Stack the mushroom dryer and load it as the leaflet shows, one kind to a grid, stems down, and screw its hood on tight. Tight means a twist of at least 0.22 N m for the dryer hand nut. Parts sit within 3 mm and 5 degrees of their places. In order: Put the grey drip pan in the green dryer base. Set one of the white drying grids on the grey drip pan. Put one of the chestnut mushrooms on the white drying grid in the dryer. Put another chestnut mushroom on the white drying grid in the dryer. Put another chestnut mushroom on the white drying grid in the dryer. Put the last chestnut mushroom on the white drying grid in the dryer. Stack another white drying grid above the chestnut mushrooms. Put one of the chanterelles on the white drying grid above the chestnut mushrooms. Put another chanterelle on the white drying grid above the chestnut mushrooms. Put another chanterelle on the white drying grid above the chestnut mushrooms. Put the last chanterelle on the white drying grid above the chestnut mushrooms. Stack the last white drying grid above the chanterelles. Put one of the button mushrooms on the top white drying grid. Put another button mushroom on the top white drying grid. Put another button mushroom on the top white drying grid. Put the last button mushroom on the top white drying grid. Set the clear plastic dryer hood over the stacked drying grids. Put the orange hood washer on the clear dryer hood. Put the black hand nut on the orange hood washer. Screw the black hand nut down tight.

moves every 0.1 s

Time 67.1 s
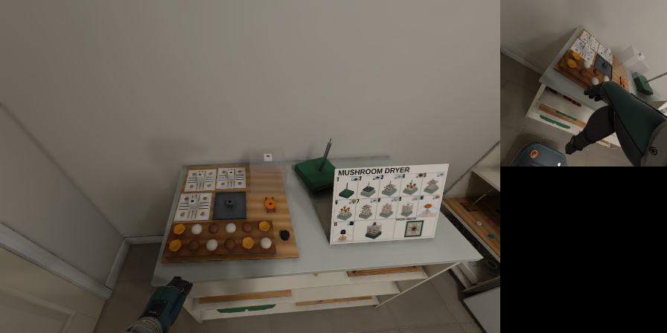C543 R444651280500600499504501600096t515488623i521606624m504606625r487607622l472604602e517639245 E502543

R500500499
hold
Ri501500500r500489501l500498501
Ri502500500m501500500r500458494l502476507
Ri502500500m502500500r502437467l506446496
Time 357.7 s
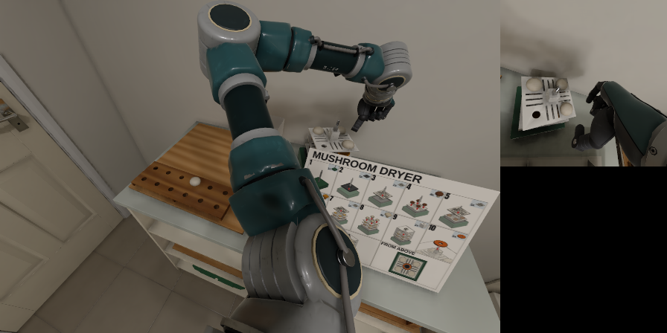C545 R576582380500600501566499575030t516516607i516578607m506543574r490540566l478539560e485522346 E432545

R449495496499517500500
R445504499499515500500
R445511501499513500500
R446515501500512500500
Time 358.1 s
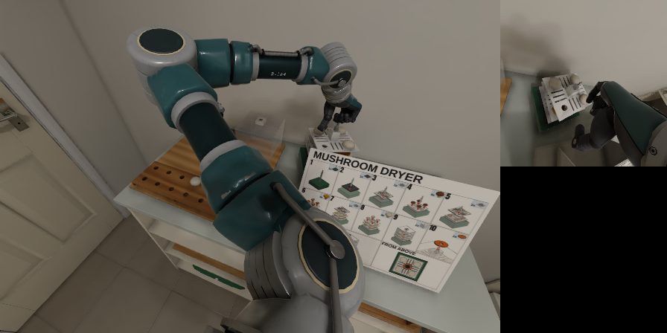C545 R557584380500600500578500562030t516516607i516578607m506543574r490540566l478539560e462528337 E432545

R448518501500511500500e456527474
R449520501500510500500e460528472
R449522502500509501500
R449523503500509501500
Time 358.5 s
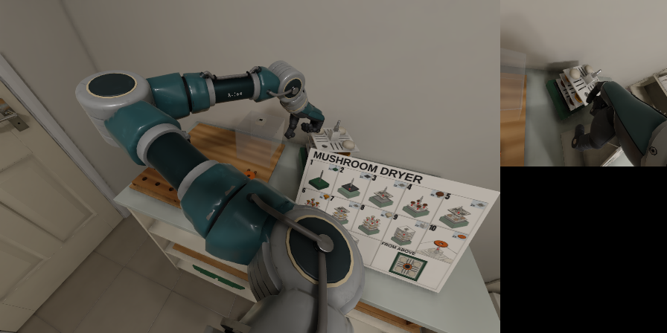C545 R533594381500600501587499549030t516516607i516578607m506543574r490540566l478539560e444540325 E432545

R449523503500509500500
R450524503500509500500
R450525502500510501500
R451525502500510501500e485528474
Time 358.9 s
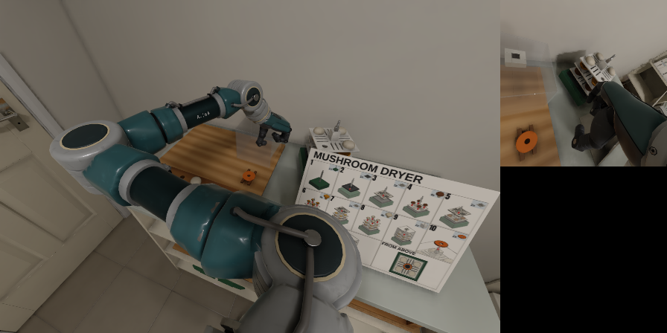C545 R512604383501600500593499537030t516516607i516578607m506543574r490540566l478539560e434555312 E432545

R451526501500510500500e490526478
R451526501500510500500e491524478
R450526501500510501500
R450525500500511501500
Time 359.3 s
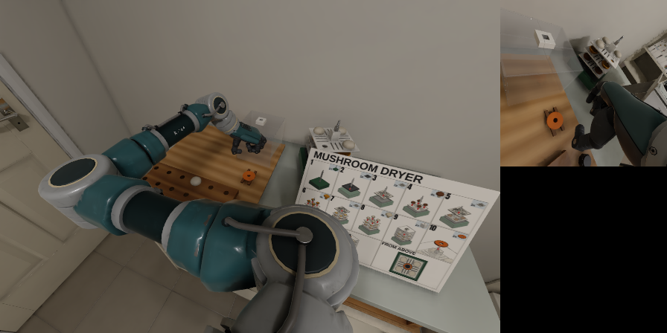C545 R492615384501600500597499524030t516516607i516578607m506543574r490540566l478539560e430565303 E432545

R451525499500511501500
R451525498500511500500
R450524496500512500500e500511494
R449523493500512501500e500506496
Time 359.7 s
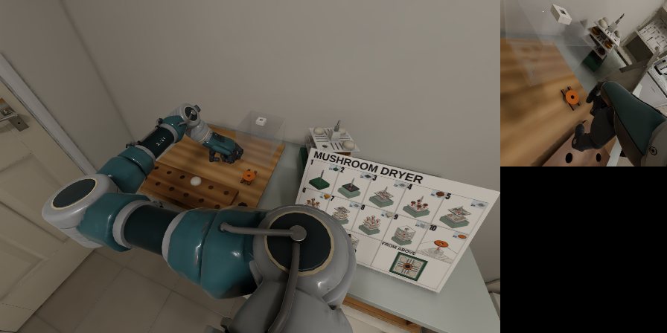C545 R471626383501600500600499507030t516516607i516578607m506543574r490540566l478539560e430572298 E432545

R449521491501512501500
R450520488501511501500
R452518486500510501500
R456516485500509501500
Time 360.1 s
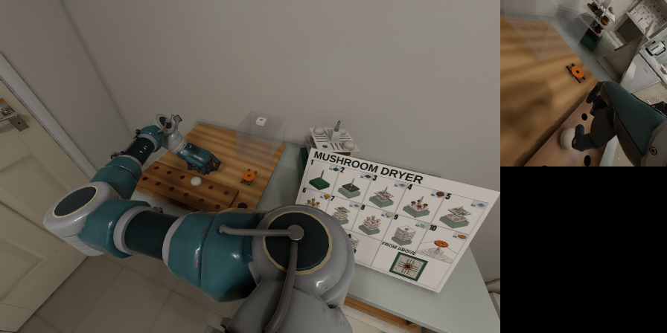C545 R451634378501600500600499492030t516516607i516578607m506543574r490540566l478539560e430575296 E432545

R467511488500507500500
R479507492500504501500e501498504
R491502496
R497500498
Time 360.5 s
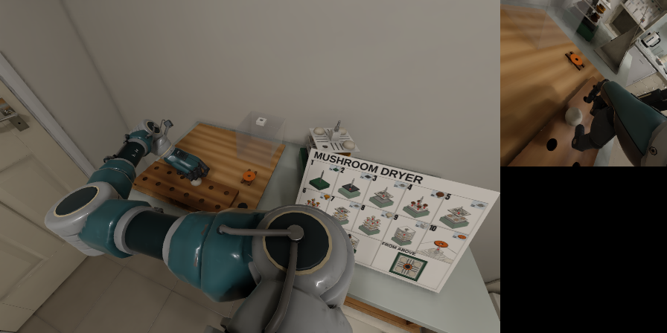C545 R443637376500600500599500487030t516516607i516578607m506543574r490540566l478539560e430575296 E432545

R500499498500500500500
hold
R501500499
R502504499
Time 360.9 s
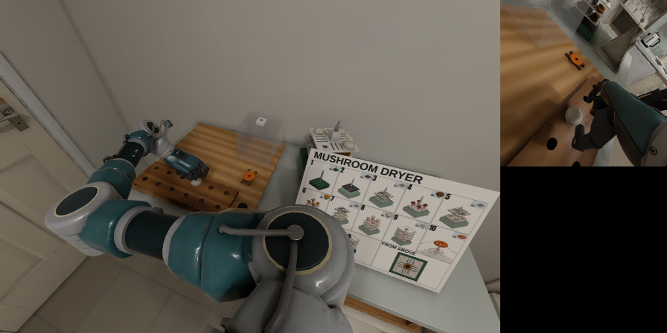C545 R443637376500600500599500487030t516516607i516578607m506543574r490540566l478539560e430575296 E432545

R502509499
R502516499
R501520499t500502499i500497500
R501519499500501500500t500505499i500495500
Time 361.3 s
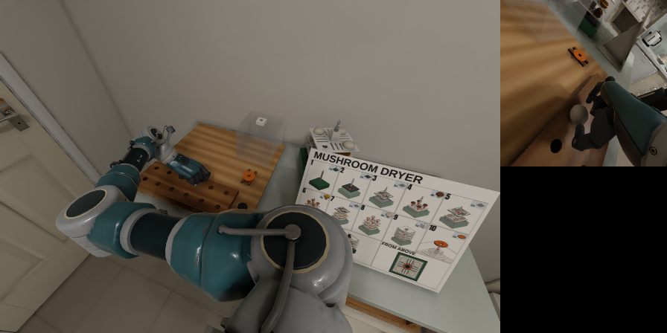C545 R443644376501600500599499487028t516517606i516577607m506543574r490540566l478539560e431578297 E432545

R501513499t500505500
R501506499t500504500i500495500
Ri501495500
Rt500498500i500499500
R501499499t500501499i500498499m500500499r500500499l501500499
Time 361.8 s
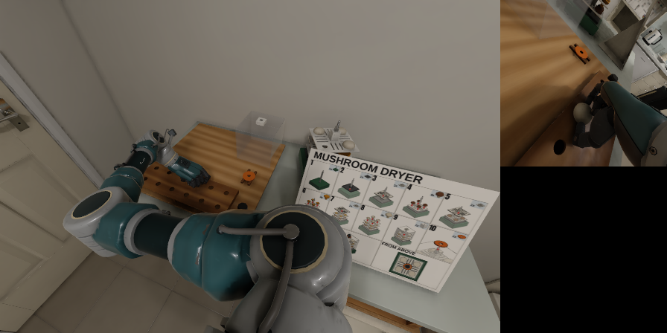C545 R443647376501600500599499486022t516521606i517572608m506543574r490540566l478539560e432580298 E432545

R501496499t500504499i500496498m500500497r500500497l501500497
R501491499t501506499
R501480498i501494498m500500497r500500497l501500497
R500473498t501506499m500500497r500500497l501500498e495483500
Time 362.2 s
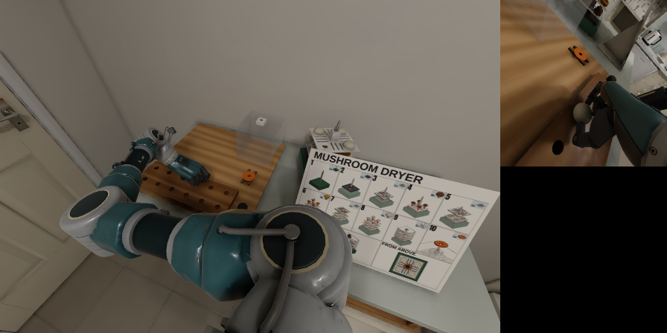C545 R443643376501600500599499486022t517521606i517572607m506543571r490540563l479539557e431579297 E432545

R500472498m500500497l500500498e496484499
R500478498t500507498m500500497r500500497l500500498e498490500
R501487499500500500500i501493499m500500497l500500498e499494503
R501495499m500500497r500501497l500501498e500498503
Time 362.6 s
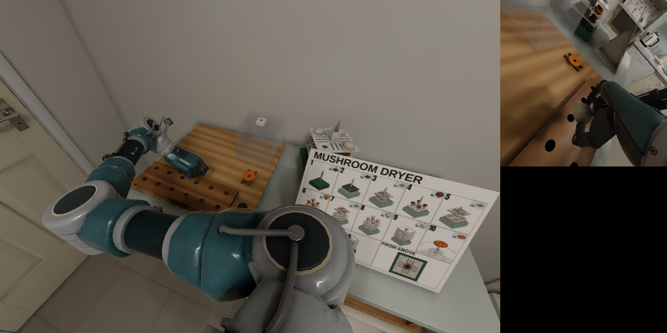C545 R443635376500600500599500486021t517521607i517572607m506544567r491540559l479539554e430573296 E432545

hold
Rm500501497l500501498
Rr499501499
hold
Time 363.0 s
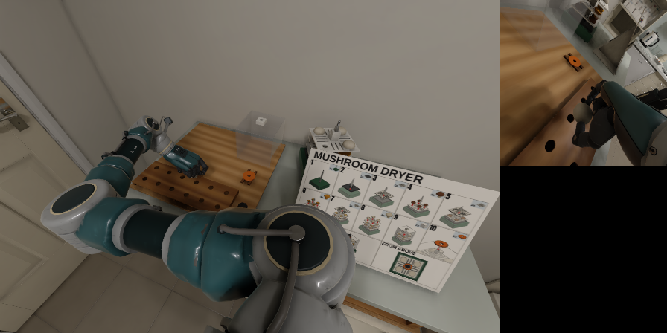C545 R443634376500600500599500486022t517521607i517572608m506544563r490541557l479541552e430573296 E432545

hold
R501499498i501493497r500501499l500501499
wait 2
R501499499
hold
R504496500t500505499i501494498m500501500r500501500
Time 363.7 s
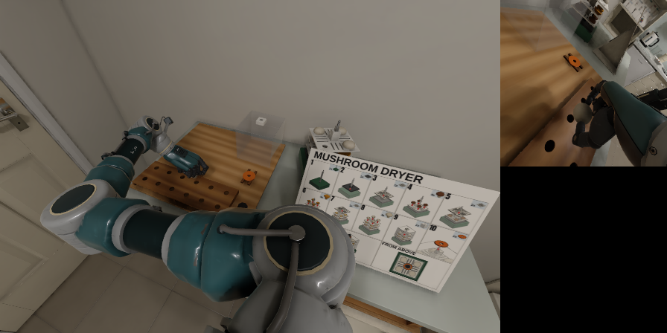C545 R443634376500600500599500486022t517521607i517572608m506545563r490542556l478542551e430573296 E432545

R510492503500501500500i501495498
R521486507500503500500t500504499
R533480512500504500500l500500501
R543476514500505501500i501496499m500499501r500500501
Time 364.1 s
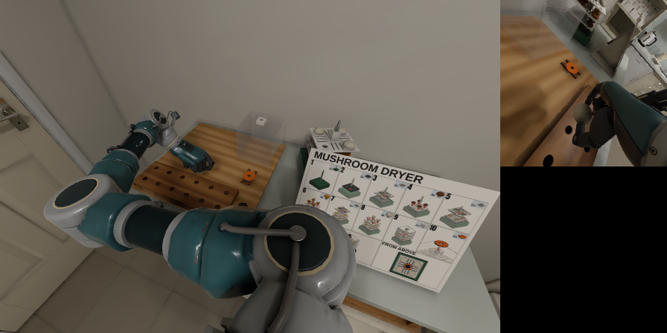C545 R451629379500600500599500483022t517521607i517571608m506545563r490543556l478542551e430572299 E432545

R550475513500505500500t500503499e506489521
R553476511500505500500i500496499m500499502l501499501
R554477509500505500500r500499501
R555479507500504500500
